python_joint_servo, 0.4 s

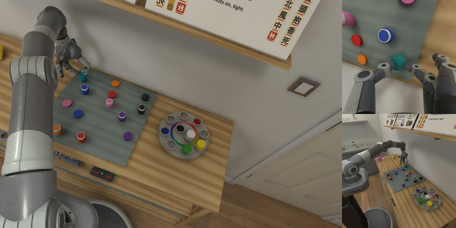R joints -31 76 -2 33 -40 93 -90, 725 321 68, 1 -26 -97, -11 96 -26, 21, tips 0 -24 175, 30 94 177, 0 21 176, -30 94 176. Torso joints 805. Base. Camera 85 -201 926, 57 1 -82, 29 -94 19
arm.servo_j([-0.546, 1.324, -0.030, 0.583, -0.696, 1.629, -1.579])
arm.gripper.move(0.021)
arm.move_thumb(0.000, -0.024, 0.175)
arm.move_index(0.030, 0.094, 0.177)
arm.move_middle(0.000, 0.021, 0.176)
arm.move_ring(-0.030, 0.094, 0.176)
torso.move(0.805)
base.move(0.000, 0.000, 0.000)

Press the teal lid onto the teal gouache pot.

arm.servo_j([-0.545, 1.323, -0.029, 0.585, -0.695, 1.627, -1.579])
arm.gripper.move(0.025)
arm.move_thumb(0.000, -0.026, 0.175)
arm.move_middle(0.000, 0.023, 0.176)
arm.move_ring(-0.030, 0.094, 0.177)
